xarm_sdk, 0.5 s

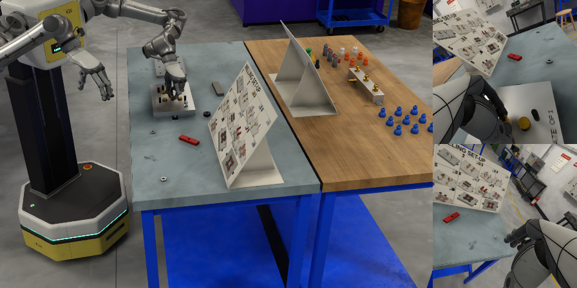R 580 -301 260, 0 0 -100, 100 0 0, 104, tips 9 -10 133, 25 112 135, 7 113 135, -11 113 131. L 575 129 40, -3 -17 -98, -94 33 -3, 4, tips 17 -36 122, 19 -64 124, 7 -49 68, -11 -47 60. Base. Camera 1725 -1398 1035, -44 72 -54, 85 52 0
right.set_servo_cartesian([580.3, -301.1, 260.5, -179.9, -0.1, 90.0])
right.set_gripper_position(850)
right.move_thumb(8.8, -9.9, 133.1)
right.move_index(24.9, 112.2, 134.9)
right.move_middle(6.5, 112.7, 135.3)
right.move_ring(-11.4, 113.1, 131.3)
left.set_servo_cartesian([574.6, 128.6, 39.8, -178.4, -10.0, -109.4])
left.set_gripper_position(34)
left.move_thumb(17.4, -36.2, 121.6)
left.move_index(18.9, -64.4, 123.8)
left.move_middle(7.2, -48.7, 67.9)
left.move_ring(-11.0, -47.0, 60.1)
base.move(0.0, 0.0, 0.0)

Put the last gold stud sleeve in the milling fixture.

right.set_servo_cartesian([580.4, -300.7, 260.5, -179.9, -0.1, 90.0])
left.set_servo_cartesian([576.4, 130.5, 79.3, -178.4, -10.0, -109.4])
left.set_gripper_position(102)
left.move_thumb(16.2, -30.2, 121.9)
left.move_index(18.0, -71.1, 123.4)
left.move_middle(7.2, -48.2, 70.9)
left.move_ring(-11.0, -46.1, 62.6)
